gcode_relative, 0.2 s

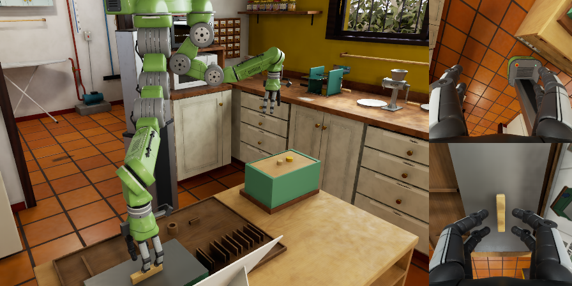R 327 -693 106, 0 0 -100, 88 -47 0, 40, tips 18 -28 146, 18 28 147, -18 28 146, -18 -28 147. L 395 353 256, 0 0 -100, 0 -100 0, 126, tips 18 74 147, 18 -74 147, -18 -74 147, -18 74 147. Base. Camera 787 -1255 725, -38 85 -38, 92 40 -1

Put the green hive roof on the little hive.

T1 G91 G1 X0.1 Y-1.1 Z-3.3 A0.0 B0.0 C0.0 S35.0
T1 M100 (thumb) 0.0 2.6 0.0
T1 M100 (index) 0.0 -3.1 0.1
T1 M100 (middle) 0.0 -3.1 0.1
T1 M100 (ring) 0.0 3.1 0.1
